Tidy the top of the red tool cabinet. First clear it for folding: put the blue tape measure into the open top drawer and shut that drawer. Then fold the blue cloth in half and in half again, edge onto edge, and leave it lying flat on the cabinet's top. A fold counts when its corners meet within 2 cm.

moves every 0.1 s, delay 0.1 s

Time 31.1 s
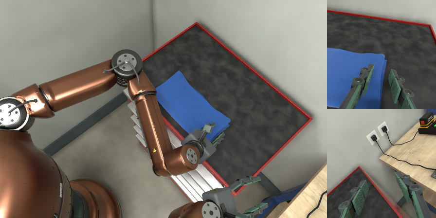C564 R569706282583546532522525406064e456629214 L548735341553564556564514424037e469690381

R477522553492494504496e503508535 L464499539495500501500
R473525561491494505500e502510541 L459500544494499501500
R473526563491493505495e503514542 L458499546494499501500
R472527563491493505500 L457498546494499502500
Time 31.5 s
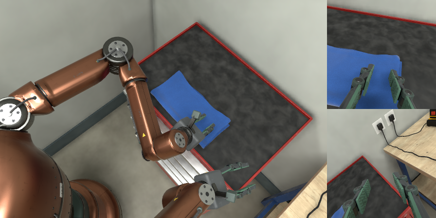C564 R562712297579552532526519405055e458632223 L538735352552567553564510424037e459688394

R472528562491493505495 L457498546494499502500
R472527562491493505500 L457498546494499502500
R472526563491493505495 L457498547494499502500
R472527563491492505500 L457498547494499502500
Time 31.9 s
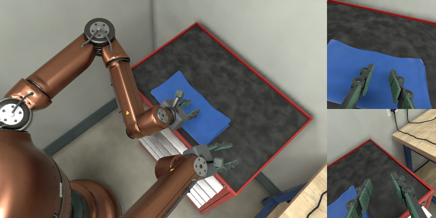C564 R554721317574560532532510406047e459639235 L525735367551571548564506424037e443683410

R473527562492492505495 L458499546494499502500
R474528557492493505500 L461501542494499501500
R477528551493494505500 L465505537495499501500
R483529538495495503500 L474512527
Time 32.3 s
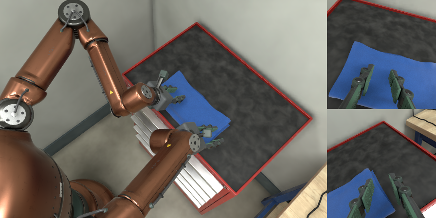C564 R545730337567567531540503408038e460651248 L512735382550575544565502424037e422673421

R489530525 L483519517
R495530512499498500500 L491525508499500501500
R498528504 L496526503
R499520501 L498519501
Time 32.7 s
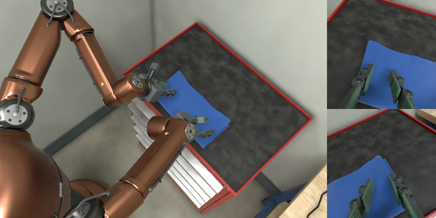C564 R541740347564571531543500410038e459661256 L505740389549576542565500424037e412669424

L499510500
hold
hold
hold
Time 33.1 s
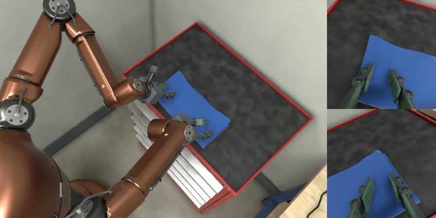C564 R541744348564571531544500410038e460664257 L504744389549577542565500424037e412670424

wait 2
L500501500
R499501499
R497501497 L499502498
R495501495 L497501496
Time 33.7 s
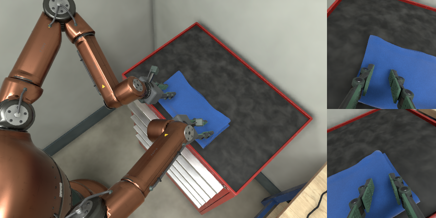C564 R541745348564571531544500410038e460664257 L504745390549577542565500424037e412671424

R493501492 L495501494
R492501490 L493501493
R492500490 L493501493
R492500491 L493501494
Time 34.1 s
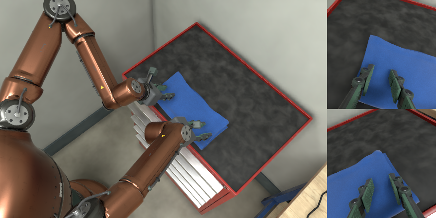C564 R539745346564570531544500410038e459661256 L503745388549576542565500424037e413671424

hold
L497501497
R499500498
hold
